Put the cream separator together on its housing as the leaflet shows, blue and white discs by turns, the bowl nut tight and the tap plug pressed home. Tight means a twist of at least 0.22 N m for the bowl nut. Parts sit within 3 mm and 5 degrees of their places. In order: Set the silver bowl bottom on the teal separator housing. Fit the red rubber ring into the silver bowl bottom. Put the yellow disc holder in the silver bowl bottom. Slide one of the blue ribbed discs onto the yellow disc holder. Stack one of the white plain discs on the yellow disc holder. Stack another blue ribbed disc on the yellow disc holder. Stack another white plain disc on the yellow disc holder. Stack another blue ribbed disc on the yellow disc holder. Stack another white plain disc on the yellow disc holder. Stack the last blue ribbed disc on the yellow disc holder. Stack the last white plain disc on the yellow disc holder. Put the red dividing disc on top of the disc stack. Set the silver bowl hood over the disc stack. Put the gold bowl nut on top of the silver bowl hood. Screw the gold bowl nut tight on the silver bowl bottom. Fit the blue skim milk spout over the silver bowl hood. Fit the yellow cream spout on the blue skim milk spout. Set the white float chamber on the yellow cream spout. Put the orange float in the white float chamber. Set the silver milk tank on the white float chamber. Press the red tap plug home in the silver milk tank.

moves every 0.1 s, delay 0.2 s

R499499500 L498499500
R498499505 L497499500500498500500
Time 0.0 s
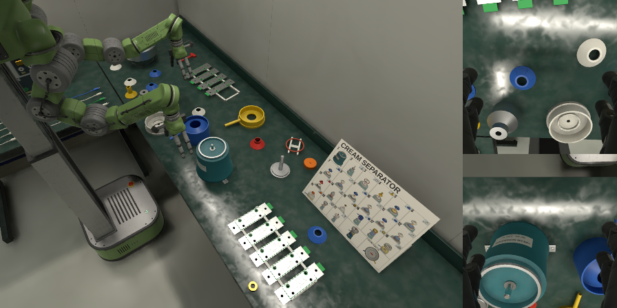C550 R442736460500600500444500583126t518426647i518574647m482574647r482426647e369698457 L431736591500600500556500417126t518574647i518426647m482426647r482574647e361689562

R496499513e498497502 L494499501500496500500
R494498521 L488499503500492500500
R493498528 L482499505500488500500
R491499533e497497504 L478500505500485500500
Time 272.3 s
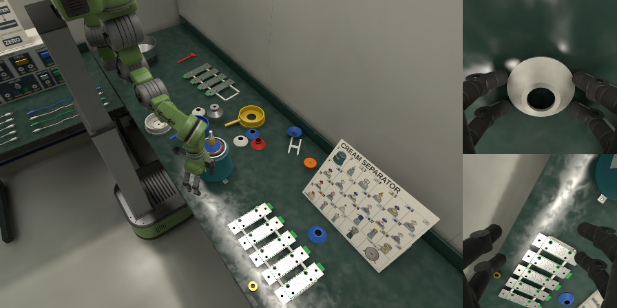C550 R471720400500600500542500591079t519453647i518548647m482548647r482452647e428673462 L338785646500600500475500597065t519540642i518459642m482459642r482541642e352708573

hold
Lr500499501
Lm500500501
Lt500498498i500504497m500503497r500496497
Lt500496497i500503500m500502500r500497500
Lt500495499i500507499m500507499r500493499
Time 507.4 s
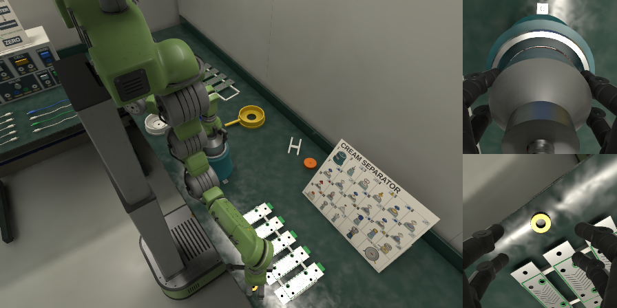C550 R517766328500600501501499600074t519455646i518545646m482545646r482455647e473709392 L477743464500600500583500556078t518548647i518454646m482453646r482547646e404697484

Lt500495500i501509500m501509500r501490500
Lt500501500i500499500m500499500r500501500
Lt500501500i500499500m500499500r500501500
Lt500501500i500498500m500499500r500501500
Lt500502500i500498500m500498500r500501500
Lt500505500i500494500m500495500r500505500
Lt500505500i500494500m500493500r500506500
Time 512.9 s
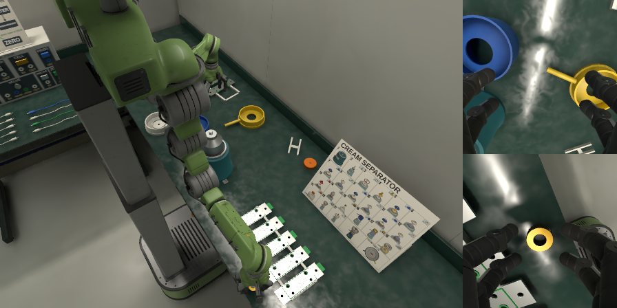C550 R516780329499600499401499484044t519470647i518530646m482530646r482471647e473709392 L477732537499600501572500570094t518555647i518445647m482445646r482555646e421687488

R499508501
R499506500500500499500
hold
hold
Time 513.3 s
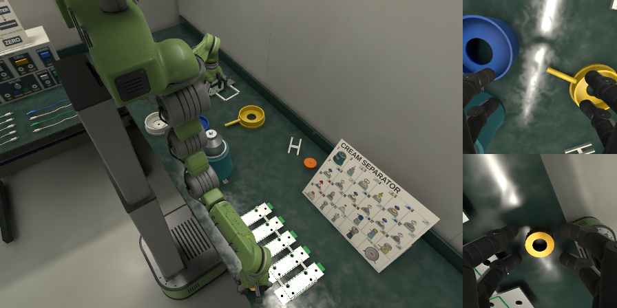C550 R516783329499600499401499484044t519470647i518530646m482530646r482471647e473709392 L477732537499600501572500570094t518555647i518445647m482445646r482555646e421687488

hold
Rt500505500i500495500m500495500r500506500
hold
Rt500505500i500495500m500495500r500506500
R500500500t500505500i500495500m500495500r500506500
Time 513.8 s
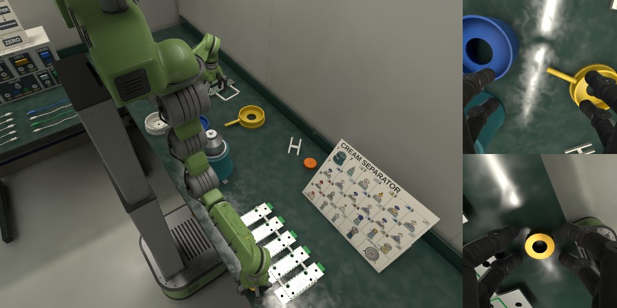C550 R516783329500600499401500484039t519473647i518528646m482528646r482473647e473709392 L477732537499600501572500570094t518555647i518445647m482445646r482555646e421687488

Rt500505500i500495500m500495500r500506500
Rt500505500i500495500m500495500r500506500
Rt500505500i500495500m500495500r500506500
Rt500505500i500495500m500495500r500506500
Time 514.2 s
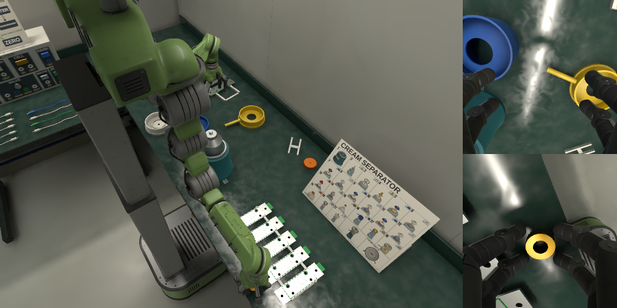C550 R516784329500600499401500484027t519479647i518522646m482522646r482480647e473709392 L477732537499600501572500570094t518555647i518445647m482445646r482555646e421687488

Rt500505500i500495500m500495500r500506500
Rt500505500i500495500m500495500r500506500
Rt500505500i500499500m500495500r500501499
Rt500505500i500501500m500499500
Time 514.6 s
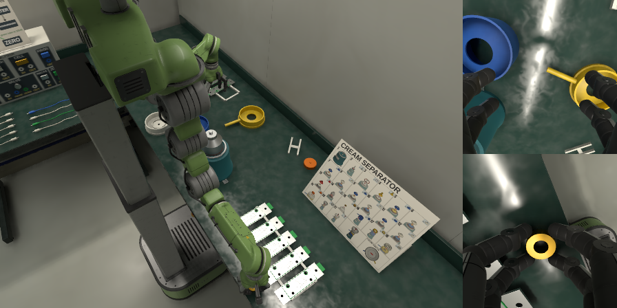C550 R516784329500600499401500484015t519485647i518516647m482516647r482486647e473709392 L477732537499600501572500570094t518555647i518445647m482445646r482555646e421687488

Rt500506497i500490496m500492496r500511495
Rt500515492i500474488m500477489r500527487
Rt499523486i500462478m500465479r500537478
R499499500t499525485i500461476m500465478r500536477
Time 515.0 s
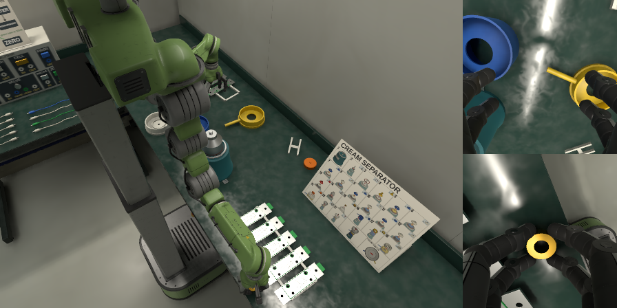C550 R516784329500600499401500484011t519489646i518515646m482514646r482489646e473709392 L477732537499600501572500570094t518555647i518445647m482445646r482555646e421687488

Rm500468480
Ri500463477
Rt497522487
hold
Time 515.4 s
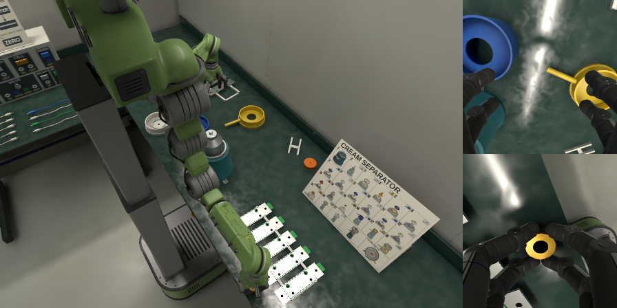C550 R516784329500600499401500484005t521492644i518514646m482509645r482492645e473709392 L477732537499600501572500570094t518555647i518445647m482445646r482555646e421687488

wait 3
R499494500
R499489500
R499487500
R499487500t497521488i501462476m501469480r501534478 L499500501
R499487500501500501500
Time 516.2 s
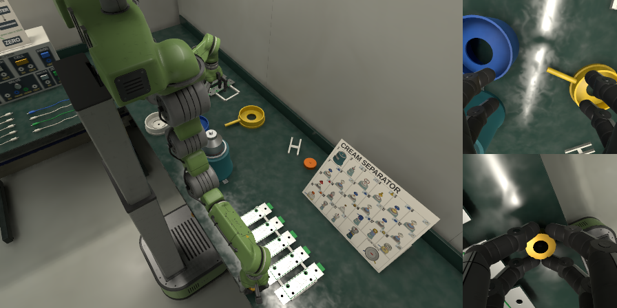C550 R516782329500600499401500484005t521493644i518514646m482509645r482492645e473709392 L477732537499600501572500570094t518555647i518445647m482445646r482555646e421687488

R500487500
R500487500t496521488i501462476m501469480r501534478
R499488500i501462476m501469480r501534478
R499492500i501462476m501469480r501534478
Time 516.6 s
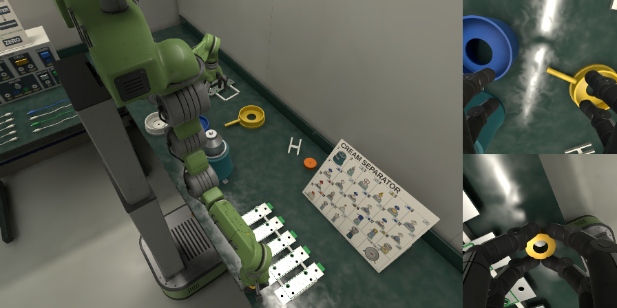C550 R516776329500600500401500484005t521493644i518514646m482509645r482492645e473708392 L477732537499600501572500570094t518555647i518445647m482445646r482555646e421687488

Ri501462476m502469480r501534478
Ri502462476m502469480r502534478
Ri502462476m502469480r502534478
Ri502462475m502469480r502534478
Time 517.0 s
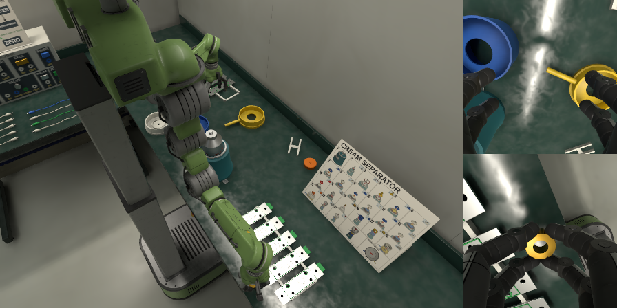C550 R516773329499600500401499484005t521493644i518514646m482509645r482493645e473708392 L477732537499600501572500570094t518555647i518445647m482445646r482555646e421687488

Ri502462475m502469480r502534478
Ri502462475m502469480r502534478
R499500500i502462475m502469480r502534478
Ri502462475m502469480r502534478
Ri502462475m502469480r502534478
Ri502462475m502469480r502534478
Ri502461475m502469480r502534478
R503496502500499500500i502461475m502469480r502534478
R508492506500496500500i502461475m503469480r502534478
R516485511500493500500i502461475m503469480r503534478
R524478516500490500500i503461475m503469480r503534478
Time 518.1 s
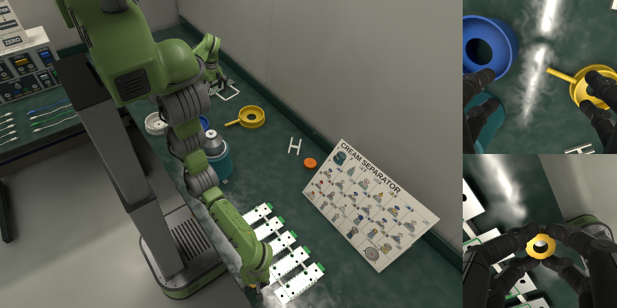C550 R517773329499600500401499484005t521493644i518514646m482509645r482493645e473708392 L477732537499600501572500570094t518555647i518445647m482445646r482555646e421687488

R530473519500488500500i503461474m503469480r503534478
R530471522500487500500i503461474m503469480r503534478
R529472525501487499500t496520488i503461474m503470480r503534478
R529473529501487499500i503461474m503470480r503534478
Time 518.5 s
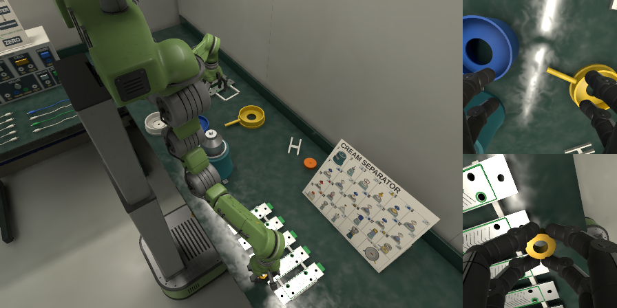C550 R526765335499600500404499471005t521493644i518514646m482509645r482493645e475707392 L477732537499600501572500570094t518555647i518445647m482445646r482555646e421687488

R527476531501486500500i503461474m503470480r503534478
R524478534501484500500i503461474m503470480r503533478
R520482537501482500500i503461474m503470480r503533478
R518485539501481500500i503461474m503470480r503533478
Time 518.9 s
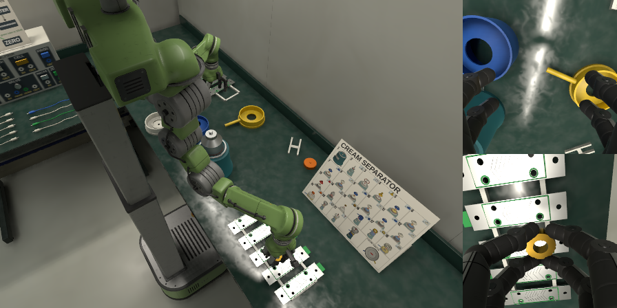C550 R538754347499600499412499453005t521492644i518514646m482509645r482493646e477705392 L477732537499600501572500570094t518555647i518445647m482445646r482555646e421687488

R516487542501481500500i503461474m503470480r503533478
R514487545501481499500t495520489i503461474m504470481r503533478
R513488546500481499500i503461474m504470481r504533478
R513489547501481500500i503461474m504470481r504533478
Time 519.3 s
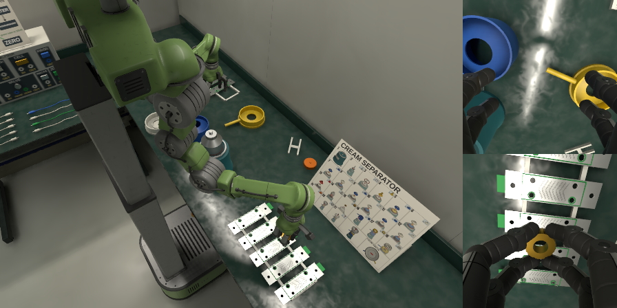C550 R546748363499600500427499431005t521492644i518514646m482509645r482493646e479703394 L477732537499600501572500570094t518555647i518445647m482445646r482555646e421687488

R513490547501481500500i503461473m504470480r504533478
R513490548501481500500i504461473m504470480r504533478
R510490547501481500500i504461473m504470480r504533478
R508491547501480500500i504461474m504470481r504533478
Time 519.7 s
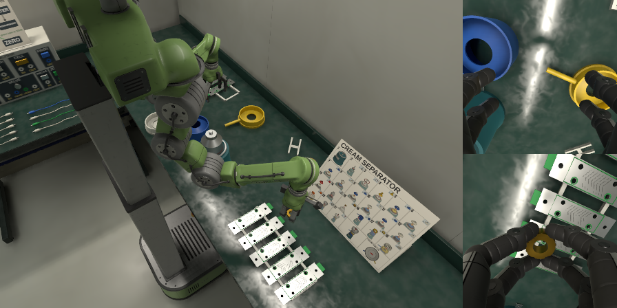C550 R552743383500600499449499414006t520492645i518513646m482509645r482493646e479701397 L477732537499600501572500570094t518555647i518445647m482445646r482555646e421687488

R504490545501480500500i504461474m504470481r504533478
R501488544501481499500i504461473m504470480r504533478e503489507
R497487542501481499500t495521488i504461473m504470480r504533478
R494488538501481500500i504461473m504470481r504533478e498486506
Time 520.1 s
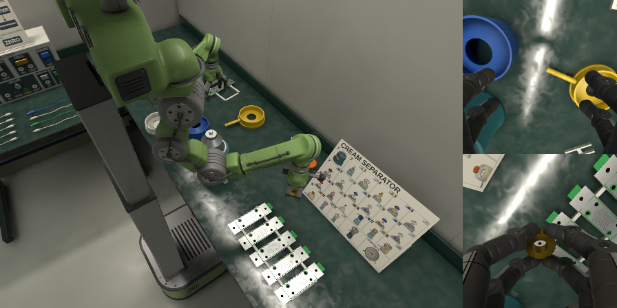C550 R556740402499600499475499403005t520492645i518513646m482508645r482493646e482699400 L477732537499600501572500570094t518555647i518445647m482445646r482555646e421687488

R491489534501481500500i504461473m504470481r504533478
R489487533501481500500i504461473m504470481r504533478e495484504
R486488533501481500500i504461473m504470481r504533478e493482504
R483487533501481500500i504461473m504470481r504533478e492481503
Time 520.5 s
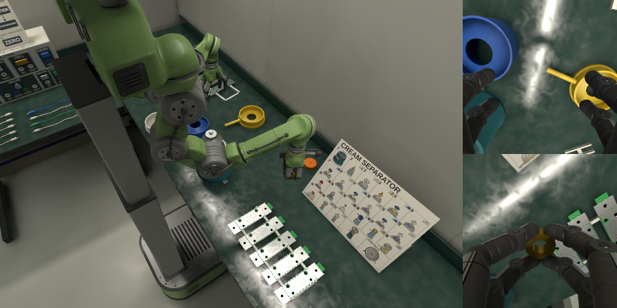C550 R554735418500600499502499400006t520492645i518513646m482508645r482493646e482693402 L477732537499600501572500570094t518555647i518445647m482445646r482555646e421685487

R480487532501481500500i504461473m505470481r504533478
R479487532501481500500i504461473m505470481r505533478e493486502
R479488532501481501500i504461473m505470481r505533478
R479489532500481501500i504461473m505470481r505533478
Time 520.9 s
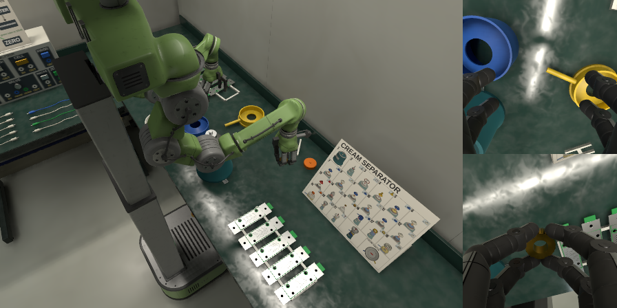C550 R547730432500600499529499404005t520492645i518513646m482508645r482493646e479687403 L477732537499600501572500570094t518555647i518445647m482445646r482555646e420685487

R478489531500481500500i504461473m505470481r505533478
R476490530501481500500i504461473m505470481r505533478
R474490527501481500500i504461473m505470481r505533479
R473490524501481501500i505461473m505470481r505533479
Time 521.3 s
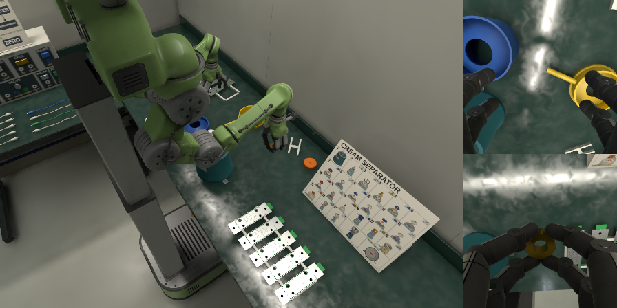C550 R539725446500600499554499416005t520492645i518513646m482508645r482493646e477682405 L477732537499600501572500570094t518555647i518445647m482445646r482555646e421685487

R472491521501481501500i505461473m505470481r505533479
R471493519501481500500i505461473m505470481r505533479e495499499 L499499499
R470494516500480500500i505461473m505470481r505533479
R469495513500480501500i505461472m505470481r505533478
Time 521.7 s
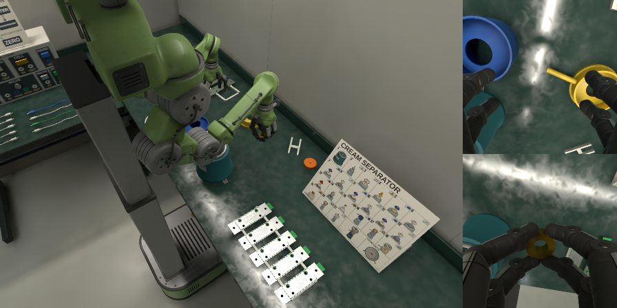C550 R528721456500600500575500434005t520492645i518513646m482508645r482493646e474680405 L476732537499600500572500570094t518555647i518445647m482445646r482555646e421685487

R469495510500481501500i505461472m505470481r505533478
R467496507500481501500i505461472m505470481r505533478e492501492
R466496504501481500500i505461472m505470481r505533478
R465498502501482501500i505461472m505470481r505533478
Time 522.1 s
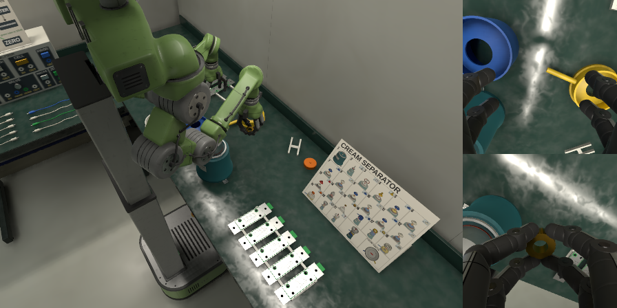C550 R515720462500600499591499458005t520492645i518513645m482508645r482493646e471679403 L476732537499600500572500570094t518555647i518445647m482445646r482555646e421686487

R464498501500482501500i505461472m506470481r505533478
R463499501500482501500i505461472m506470481r506533478
R463499500500482500500i505461472m506470481r506533478
R463499500500483501500i505461472m506470481r506533478
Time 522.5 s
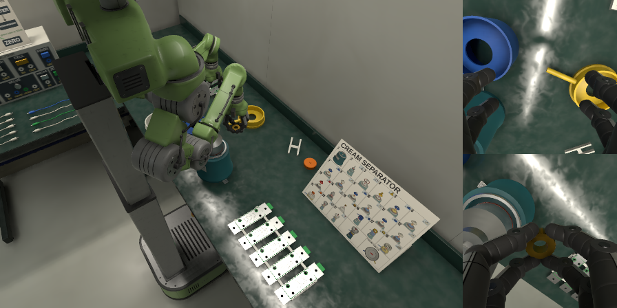C550 R501718464501600500599499484005t520492645i518513645m482508645r482493646e468679398 L476732537499600500572500570094t518555647i518445647m482445646r482555646e421686487

R464498500500483501500i505461472m506470481r506533478
R466498501500484501500i505461472m506471481r506533478
R472499501500487500500i505461472m506471481r506533478
R480499500500491501500i505461472m506471481r506533478
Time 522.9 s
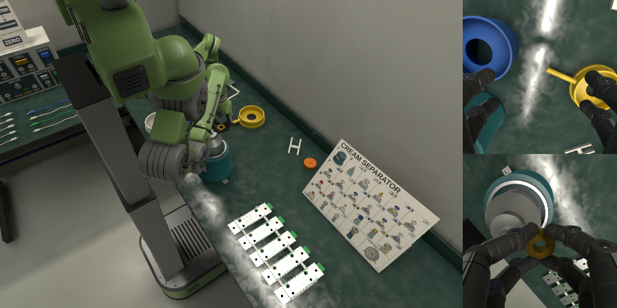C550 R486718464501600500600499509005t520492645i518513645m482508645r482493646e467678393 L476732537499600500572500570094t518555647i518445647m482445646r482555646e421686487

R488499500500494501500i505461472m506471481r506532478
R494500499i505461472m506471481r506532478
R498500499i505461472m506471481r506532478
Ri506461472m506471481r506533478
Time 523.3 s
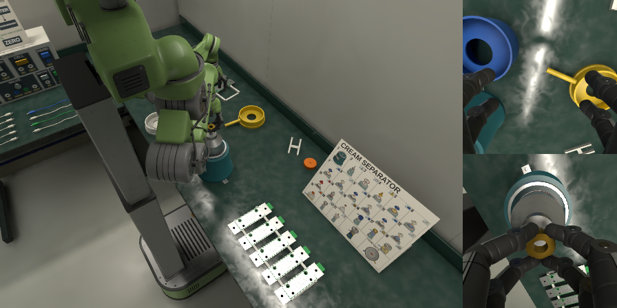C550 R477718464501600500597499524005t520492645i518513645m482508645r482493646e467677391 L476732537499600500572500570094t518555647i518445647m482445646r482555646e421686487

Ri506461472m506471481r506533478
Ri506460472m506471481r506532478
R500500499i506460472m506471481r506532478
R500502499i506460471m506471481r506532478
R501503499t495521488i506460471m506471481r506533478
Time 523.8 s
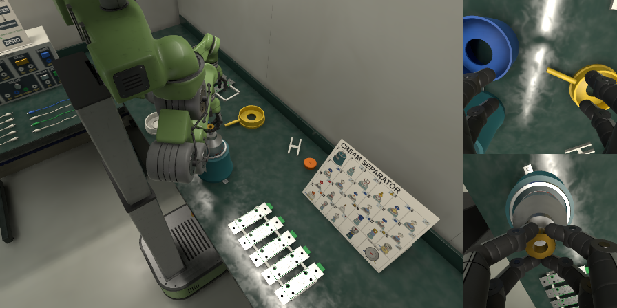C550 R477718464500600500597500524005t520492645i518513645m482508645r482493646e467677391 L476732537499600500572500570094t518555647i518445647m482445646r482555646e421686487

R500504499i506460471m507471481r506533478
R500504499i506460471m507471481r507532478
R499503499i506460471m507471481r507532478
Ri506460471m507471481r507532478
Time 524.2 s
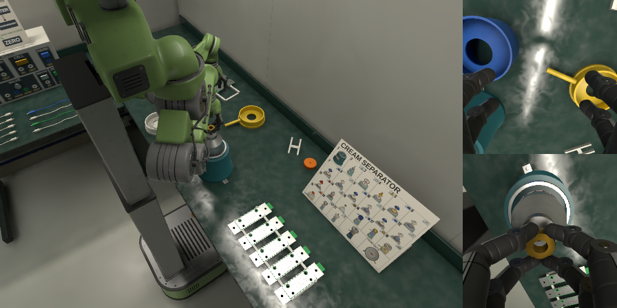C550 R477719464500600500597500524005t520492645i518513645m482508645r482493646e467678391 L476732537499600500572500570094t518555647i518445647m482445646r482555646e421686487

Ri506460471m507471481r507532478
Ri506460471m507471481r507532478
Ri506460471m507471481r507532478
Ri506460471m507471481r507532478
Ri506460471m507471481r507532478
Ri506460471m507471481r507532478
Ri506460471m507471481r507532478
Ri506460471m507471481r507532478
Ri506460471m507471481r507532478
Ri506460471m507471481r507532478
R500500498i506460471m507471481r507532478
R500501498i506460471m507471481r507532478
R499502499i507460471m507471481r507532478
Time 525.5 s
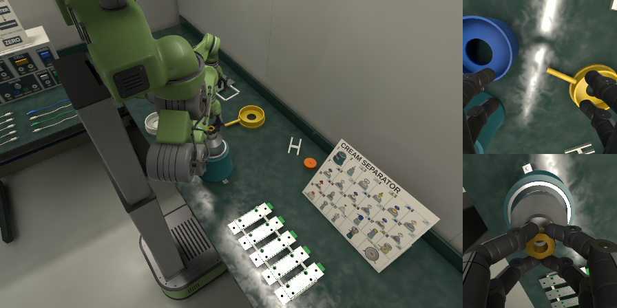C550 R477720464500600500597500524005t520492645i518513645m482508645r482493646e467679391 L476732537499600500572500570094t518555647i518445647m482445646r482555646e421686487

R499502500i507460471m508471482r507532479
R499503499i507460471m508471482r507532478
R500503499i507460471m508471482r508532478
R499502499i507460471m508471482r508532478
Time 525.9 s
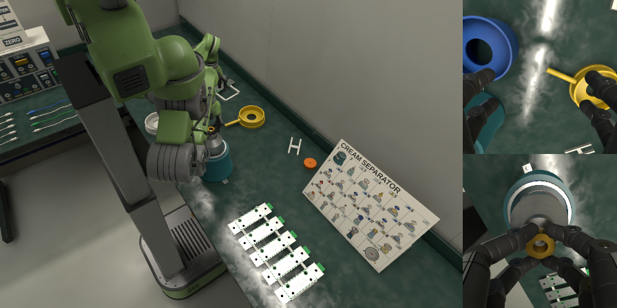C550 R477721464500600500597500524005t520492645i518513645m482508645r482493646e467679391 L476732537499600500572500570094t518555647i518445647m482445646r482555646e421686487

Ri507460471m508471482r508532478
Ri507460471m508471482r508532478
Ri507460470m508471481r508532478
Ri507460470m508471481r508532478
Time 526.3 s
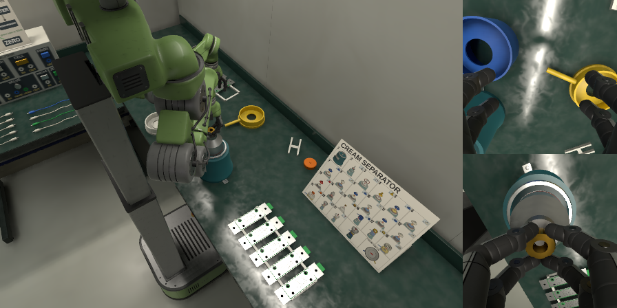C550 R477722464500600500597500524005t520492645i518513645m482508645r482493646e467680390 L476732537499600500572500570094t518555647i518445647m482445646r482555646e421686487

R500500499i507460471m508471482r508532479
R500501500i507460471m508471482r508532479
R499501500i507460471m508471482r508532479
R499501500i507460470m508471482r508532478
R499501499i507460470m508471482r508533478
Ri507460470m508471482r508533478
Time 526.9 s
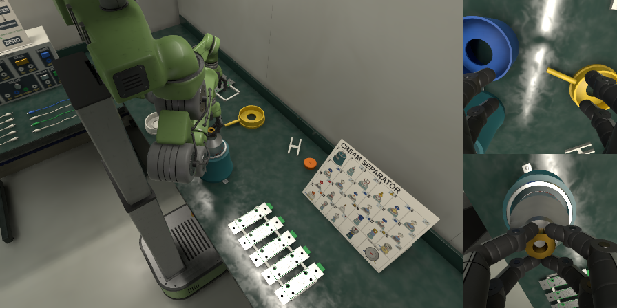C550 R477722464500600500597500524005t520492645i518513645m482508645r482493646e467680391 L476732537499600500572500570094t518555647i518445647m482445646r482555646e421686487

Ri507460470m508472482r508532478
Ri507460470m508472482r508532478
Ri507460470m508472482r508532478
R499500500500507500500i507460470m508472482r508532478
R499500500501521500500i507460470m508472482r508532478
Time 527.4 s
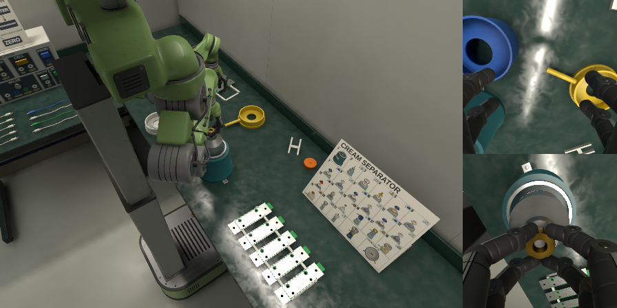C550 R477723464501600500597499524006t520491645i518513645m482508644r482493646e467680391 L476732537499600500572500570094t518555647i518445647m482445646r482555646e421686487

R499501500501533501500i507460470m508472482r508532478
R499500499501537501500i507460470m508472482r508532478
R500500500501537500500i507460470m508472482r508532478
R499500500501536500500i507460470m508472482r508532478
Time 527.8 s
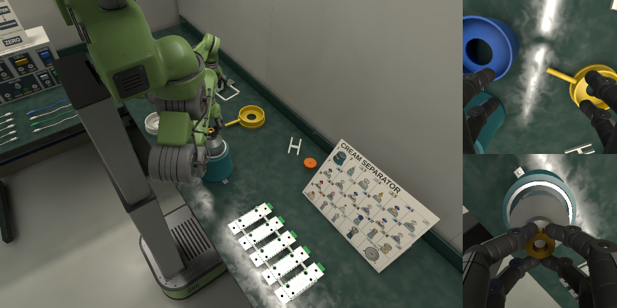C550 R477723464500600499600500492006t520491645i518513645m482508644r482493646e467682391 L476732537499600501572500570094t518555647i518445647m482445646r482555646e421686487

R499500500500536500500t495522487i507460470m508472483r508532479
R500500500500537500500i507460470m509472483r508532479
R500500501501537500500i507460470m509472483r508532479e500504500
R499501500501536499500i507460470m509472483r508532479
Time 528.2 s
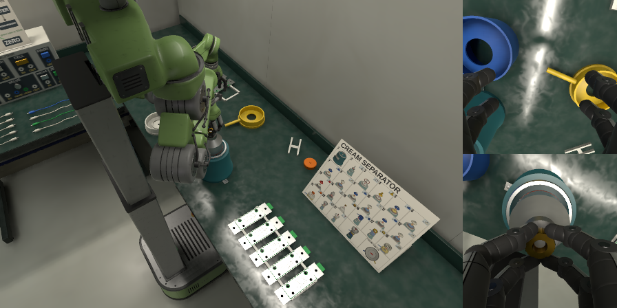C550 R476723464500600499582500443006t520491645i518513645m482508644r482493646e467684392 L476732537499600500572500570094t518555647i518445647m482445646r482555646e421686487

R499501500501536499500i507460470m509472483r508532479e500501499
R500501500501537499500i507460470m509472483r508532479
R501501500500537499500i507460470m509472483r508532479e500500499
R501501500500536499500i507460470m509472483r508532479
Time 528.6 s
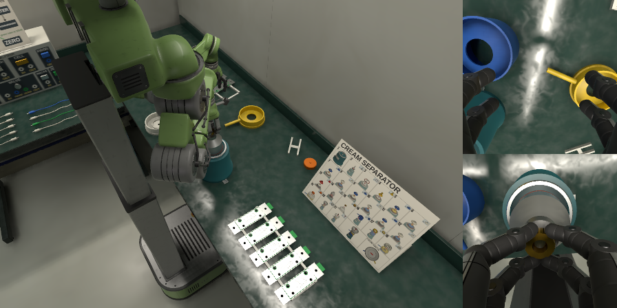C550 R476723464499600499543500410006t520491645i518513645m482508644r482493646e467685393 L476732537499600500572500570094t518555647i518445647m482445646r482555646e421686487

R500501500500536499500i507460470m509472483r508532479e500501499
R501501500501536499500i507460470m509472483r508532479e500500499
R501501500500529499500i507460470m509472483r508532479
R501501499500515499500i507460470m509472483r508532479
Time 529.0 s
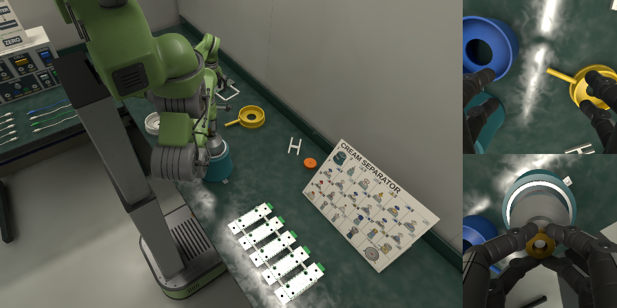C550 R476723465499600499492499400006t520491645i518513645m482508644r482493646e468685393 L476732537499600500572500570094t518555647i518445647m482445646r482555646e421685487

Ri507460470m509472483r509532479
Ri507460470m509472483r509532479
Ri507460470m509472483r509532479
R500499499500509499500i507460470m509472483r509532479 L500497499
R500499499500525499500i507460470m509472483r509532479e500496498
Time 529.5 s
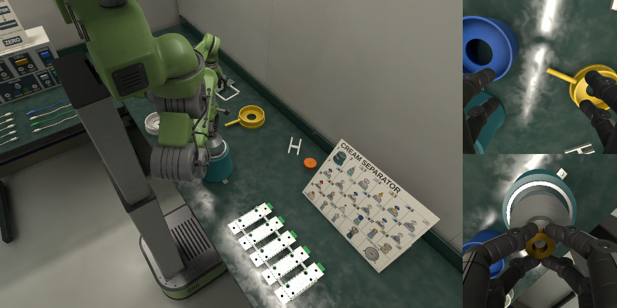C550 R476723465499600500472499404006t520491645i518513645m482508644r482493646e467685393 L476732537499600500572500570094t518555647i518445647m482445646r482555646e421685487

R501499499500538498500i507460470m509472483r509532479
R501499499500543498500i507460470m509472483r509532479e500498499
R501499499500544499500i507460470m509472484r509532479
R501499498499544499500i507460470m509473483r509532479e500497500
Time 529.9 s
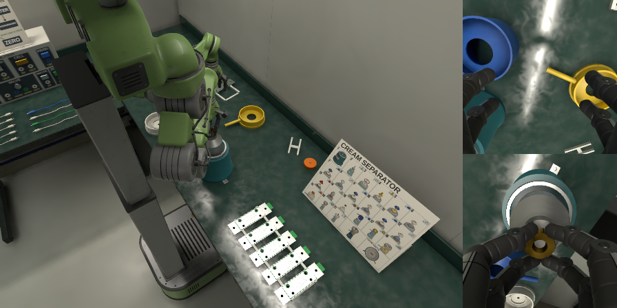C550 R476723465499600500444499417006t520491645i518513645m482508644r482493646e467685393 L476732537499600500572500570094t518555647i518445647m482445646r482555646e421685487

R501499499499544499500t495523486i508460470m509473483r509532479
R501499499499544499500i508460469m509472483r509532478e500497500
R501499498499544499500i508460470m509473484r509532479e500496500
R501499498499544499500i508460470m509473484r509532479
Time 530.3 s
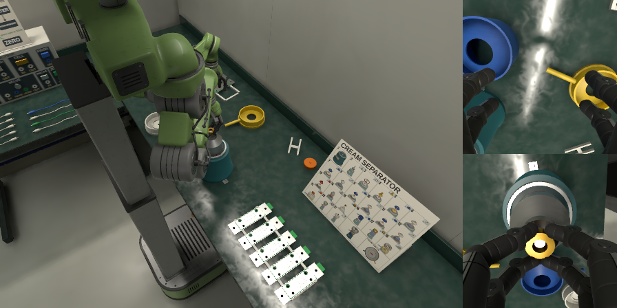C550 R477723465499600500406499465006t520491645i518513645m482508645r482493646e467686393 L476732537499600500572500570094t518555647i518445647m482445646r482555646e421685487

R500499497499544499500i508460470m509473484r509532479e500499500
R500500498499544500500i508460469m509473483r509532478e500497499
R500500498499543500500i508460470m509473484r509532479
R500499497499543500500i508460470m509473483r509532479e500498500
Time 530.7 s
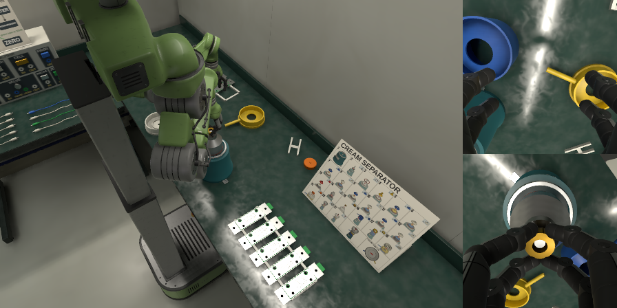C550 R477723465499600501404499528006t520491645i518513645m482508645r482493646e467686393 L476732537499600500572500570094t518555647i518445647m482445646r482555646e421685487

R499499497499544500500i508460470m509473483r509532479e500497499
R499500497499544500500i508460470m509473483r509532479
R499500498499544500500i507460470m509473483r509532479e500499500
R499500498499543500500i507460470m509473483r509532479
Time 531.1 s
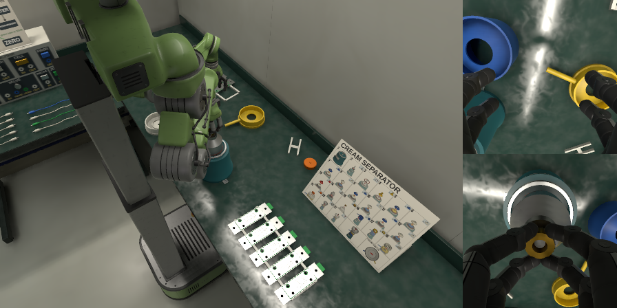C550 R477723465500600501438499579006t520491645i518513645m482508645r482493646e467685392 L477732537499600500572500570094t518555647i518445647m482445646r482555646e421685487

R499500497499543501500i507460470m509473483r509532479e500497500
R499500498500544501500i507460470m509473484r509532479e500497499
R498500498500544500500i507460470m509473484r509532479
R498500498499544500500i507460470m509473484r509532479e500501500
